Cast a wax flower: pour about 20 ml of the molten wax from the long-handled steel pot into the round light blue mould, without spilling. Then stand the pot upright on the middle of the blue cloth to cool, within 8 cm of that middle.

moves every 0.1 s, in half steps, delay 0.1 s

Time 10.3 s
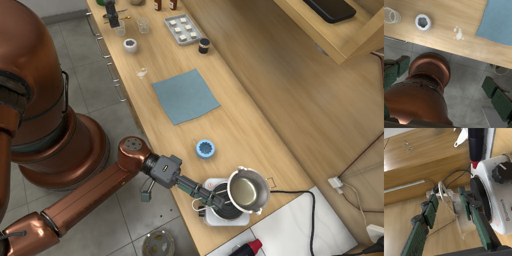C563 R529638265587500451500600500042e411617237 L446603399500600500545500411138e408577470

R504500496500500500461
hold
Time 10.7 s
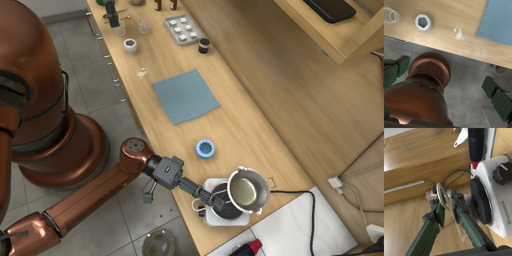C563 R530638264587500451500600500009e412617237 L446603399500600500545500411138e408577470

hold
hold
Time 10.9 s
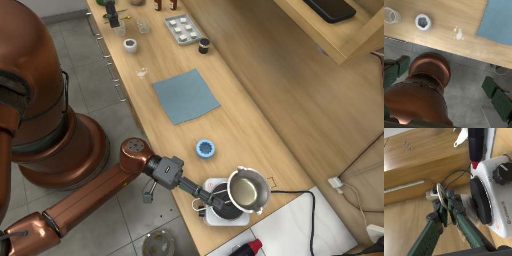C563 R530638264587500451500600500004e412617237 L446603399500600500545500411138e408577470

hold
hold
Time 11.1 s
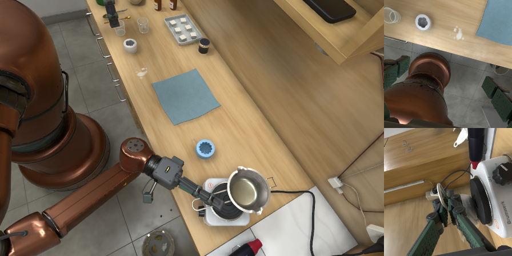C563 R530639264587500451500600500003e412617237 L446603399500600500545500411138e408577470

hold
R498496502
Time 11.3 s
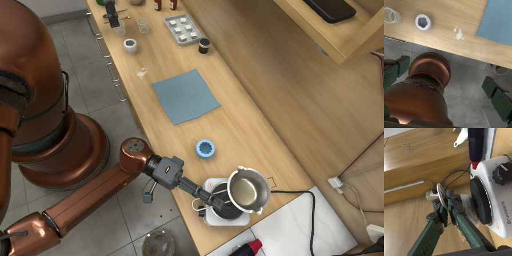C563 R530638264587500451500600500003e412617237 L446603399500600500545500411138e408577470

hold
hold
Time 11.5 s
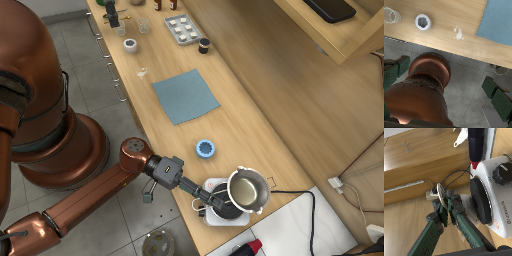C563 R530638264587500451500600500003e412617237 L446603399500600500545500411138e408577470

hold
R498490500
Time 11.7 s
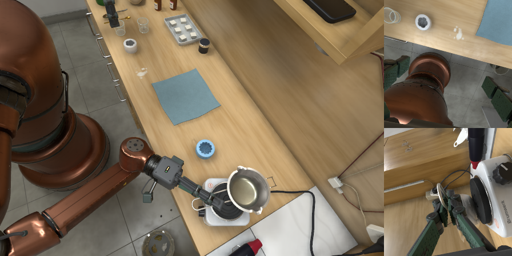C563 R530638264587500451500600500003e412617237 L446603399500600500545500411138e408577470

R498482500
R498466500
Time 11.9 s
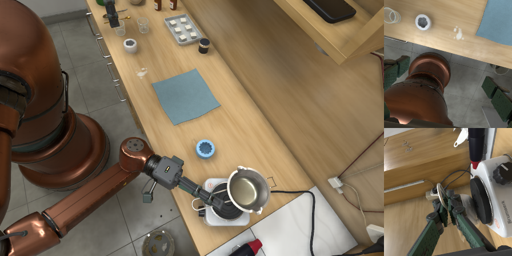C563 R530638264587500451500600500003e412617237 L446603399500600500545500411138e408577470

R500456500
R500454500
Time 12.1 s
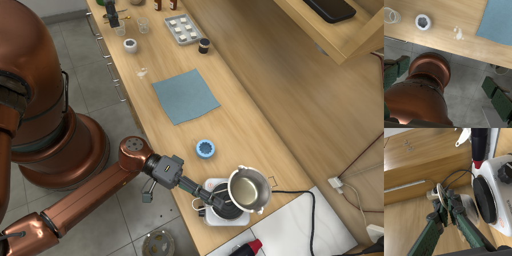C563 R530635264587500451499600500003e411617237 L446603399500600500545500411138e408577470

R500460502e496496500
R498474502
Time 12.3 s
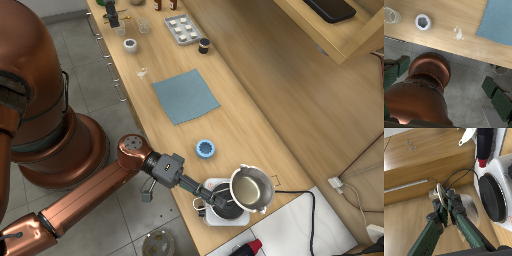C563 R530632264587501451499600500003e410618236 L446602399500600500545500411138e408577470

R498484502498500496500
hold
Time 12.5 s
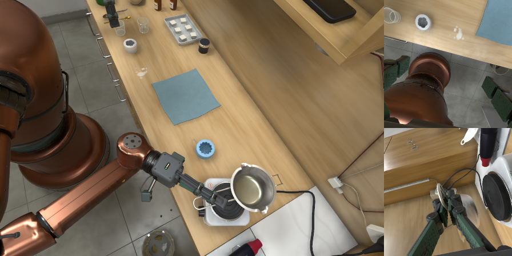C563 R530630264587500451500600500003e410617236 L446603399500600500545500411138e408577470

hold
hold
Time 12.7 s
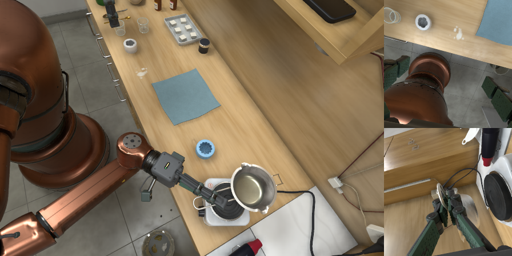C563 R530629264587499451500600499003e410617236 L446603399500600500545500411138e408577470

hold
R494498501502496500500
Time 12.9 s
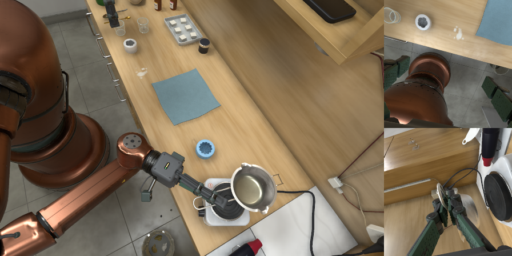C563 R530629264587499451501600499003e410617236 L446602399500600500545500411138e408577470

R489500505502492500500
R479504508502484500500
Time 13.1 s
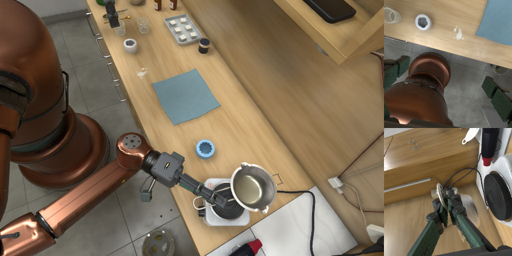C563 R530629265587500451500600500003e410617236 L446603399500600500545500411138e408577470

R469506511502476500500
R458508514502466502500
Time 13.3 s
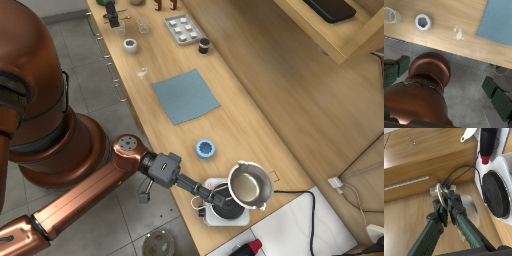C563 R528630265589500455500600500003e407619235 L446603399500600500545500411138e408577470

R452508517504458502500e376554477
R450510519502454502500e363568482 L498498500
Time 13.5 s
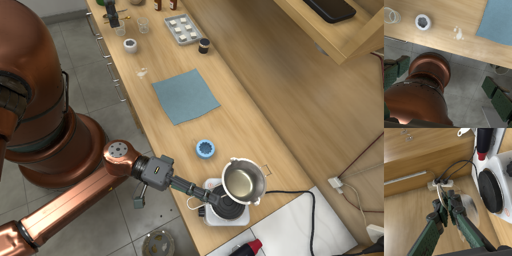C563 R525631266593502464498600501003e399621233 L446603399500600500545500411138e408577470

R450510519504452502500e366568492
R454512521504452502500e381556502
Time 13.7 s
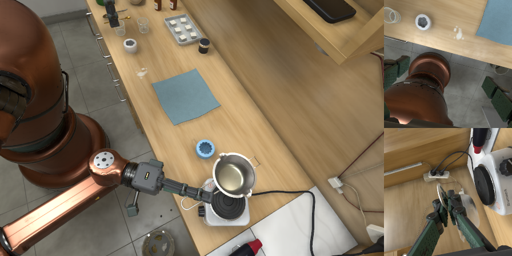C563 R521632268597503477497600501003e388626231 L446602399500600500545500411138e408577470

R456512522504452502500e393544507
R460512522504454502500e412540511
